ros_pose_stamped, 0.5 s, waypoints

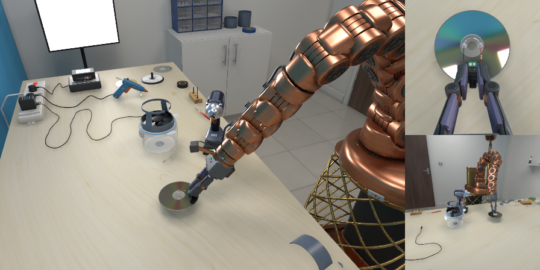R 655 -107 66, 58 -16 -80, -26 -96 0, 13. Camera 870 489 674, -31 -77 -55, -93 37 1
pose: {position: {x: 0.6546, y: -0.1065, z: 0.0658}, orientation: {x: 0.940, y: -0.126, z: 0.314, w: 0.042}}
gripper: {position: 0.0130}

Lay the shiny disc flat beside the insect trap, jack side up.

pose: {position: {x: 0.7531, y: -0.2750, z: 0.0694}, orientation: {x: 0.909, y: -0.265, z: 0.311, w: 0.089}}
gripper: {position: 0.0000}
